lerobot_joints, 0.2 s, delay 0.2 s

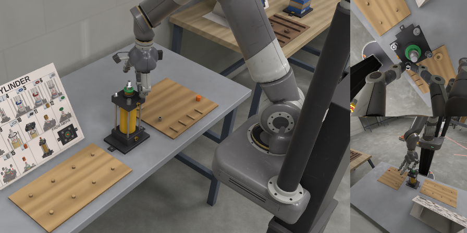R joints -25 27 -30 111 4 55 5, 559 0 219, 0 0 -100, 82 -57 0, 8, tips 0 -18 175, 30 122 159, 0 13 178, -30 120 161. Torso joints 830. Base. Camera -253 967 1101, 44 -65 -62, -78 -62 10
{"j1.pos": -25.2, "j2.pos": 27.1, "j3.pos": -30.4, "j4.pos": 110.8, "j5.pos": 3.8, "j6.pos": 54.9, "j7.pos": 4.8, "grip.pos": 6, "thumb_x.pos": 0.0, "thumb_y.pos": -18.4, "thumb_z.pos": 175.4, "index_x.pos": 30.3, "index_y.pos": 122.2, "index_z.pos": 158.9, "middle_x.pos": 0.0, "middle_y.pos": 13.4, "middle_z.pos": 177.6, "ring_x.pos": -30.3, "ring_y.pos": 120.3, "ring_z.pos": 161.0, "t1.pos": 830.4, "forward.pos": 0.0, "left.pos": 0.0, "turn_left.pos": 0.0}

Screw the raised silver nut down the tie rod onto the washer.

{"j1.pos": -35.1, "j2.pos": 30.4, "j3.pos": -43.2, "j4.pos": 111.2, "j5.pos": 12.2, "j6.pos": 57.6, "j7.pos": 46.2, "grip.pos": 0, "thumb_x.pos": 0.0, "thumb_y.pos": -16.9, "thumb_z.pos": 175.2, "index_x.pos": 30.3, "index_y.pos": 121.4, "index_z.pos": 159.1, "middle_x.pos": 0.0, "middle_y.pos": 11.7, "middle_z.pos": 177.3, "ring_x.pos": -30.3, "ring_y.pos": 119.9, "ring_z.pos": 161.4, "t1.pos": 830.6, "forward.pos": 0.0, "left.pos": -0.1, "turn_left.pos": 0.0}
